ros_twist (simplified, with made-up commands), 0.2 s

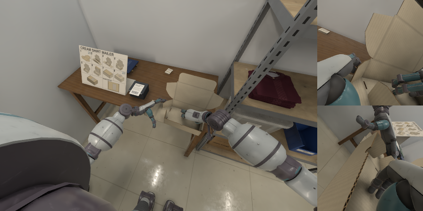R 583 -40 25, 47 -2 -88, 13 99 4, 71, tips 21 12 153, 30 104 154, 5 103 155. L 540 150 30, -4 -88 -47, -99 9 -8, 119, tips 21 45 130, 29 -161 129, 6 -160 132. Base. Camera 98 24 757, 56 20 -80, 33 -94 0

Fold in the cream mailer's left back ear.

right_twist: {linear: {x: 0.000, y: 0.000, z: 0.000}, angular: {x: 0.00, y: 0.00, z: 0.00}}
right_gripper: {position: 0.069}
right_thumb: {thumb_x: 0.000, thumb_y: 0.000, thumb_z: 0.000}
right_index: {index_x: 0.000, index_y: 0.000, index_z: 0.000}
right_middle: {middle_x: 0.000, middle_y: 0.000, middle_z: 0.000}
left_twist: {linear: {x: -0.074, y: -0.082, z: -0.001}, angular: {x: 0.02, y: -0.01, z: -0.09}}
left_gripper: {position: 0.119}
left_thumb: {thumb_x: 0.000, thumb_y: 0.000, thumb_z: 0.000}
left_index: {index_x: 0.000, index_y: 0.000, index_z: 0.000}
left_middle: {middle_x: 0.000, middle_y: 0.000, middle_z: 0.000}
cmd_vel: {linear: {x: 0.000, y: 0.000}, angular: {z: 0.00}}
